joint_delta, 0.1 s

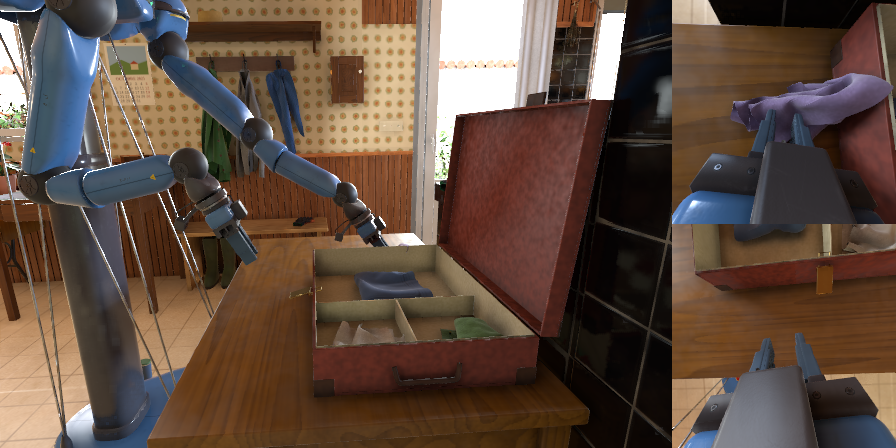R joints 9 -30 132 7 -75 -16, 354 -230 127, 47 5 -88, 11 -99 0, 32. L joints -18 42 22 -7 -29 12, 713 20 23, 56 -12 -82, -20 -98 0, 25. Torso joints 705. Base. Camera 505 -1019 388, 5 97 -24, 100 -6 -2

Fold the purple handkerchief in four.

R499500500500500501500 L500506487498508502500 B500500500
